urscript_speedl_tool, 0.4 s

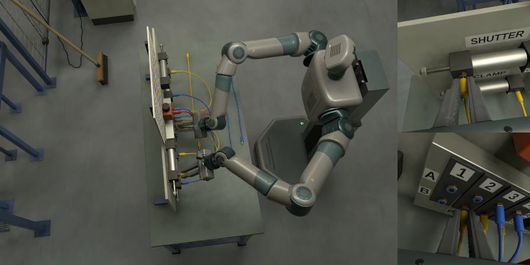R -161 1736 738, -73 65 19, -10 -38 92, 14. L -127 1580 442, -71 70 -8, -11 0 99, 14. Base. Camera 2715, -4 93 38, 100 4 0

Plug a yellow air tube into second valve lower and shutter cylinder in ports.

speedl(in_tool([0.011, 0.000, 0.011, 0.00, 0.00, 0.00]), a=5) # right
rq_move(254) # right
speedl(in_tool([0.011, 0.000, 0.011, 0.00, 0.00, 0.00]), a=5) # left
rq_move(254) # left
set_base([-0.001, 0.000, 0.001])
